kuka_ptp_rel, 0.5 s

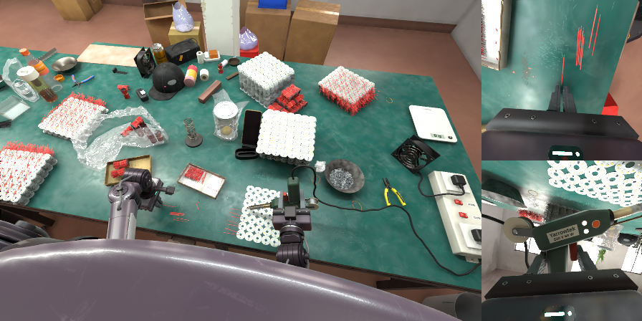R joints 3 27 -77 87 67 -12 12, 437 -92 892, 97 4 -23, -11 95 -30, 54. L joints -9 2 29 84 -23 -76 85, 351 392 762, 0 1 -100, -100 -2 0, 5. Torso joints 870. Base. Head 12 58. Camera 121 15 1567, 52 11 -85, 21 -98 0

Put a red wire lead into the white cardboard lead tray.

R: GRIP(44.7)
L: PTP_REL {A1 -1.28, A2 -0.69, A3 -2.61, A4 1.62, A5 1.58, A6 -0.07, A7 1.08}
L: GRIP(7.4)
